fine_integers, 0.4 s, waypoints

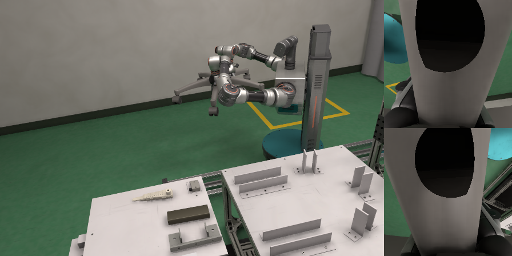R 468 -38 707, 4 10 -99, -87 50 1, 2, tips 0 22 99, 23 -21 95, 0 42 147, -23 -20 101. L 509 150 707, 0 -11 -99, 100 9 -1, 0, tips 0 -24 99, 23 20 99, 0 -41 147, -23 20 101. Base. Camera 54 1909 1496, 31 -81 -50, -95 -30 -11
46786,-3818,70687,-15263,26472,967,154,0,2232,9908,2303,-2054,9512,0,4156,14670,-2303,-2014,10121,50942,14975,70729,20708,22595,-1155,0,0,-2373,9857,2303,2038,9880,0,-4082,14692,-2303,1998,10139,0,0,0

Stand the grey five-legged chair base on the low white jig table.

46707,-3832,71068,-15076,26524,824,0,0,2460,9179,2303,-2120,9393,0,4164,14663,-2303,-2464,8963,50864,14951,71216,20523,22611,-1050,0,0,-2581,9067,2303,2162,9856,0,-4076,14698,-2303,2471,8991,2436,1254,1961
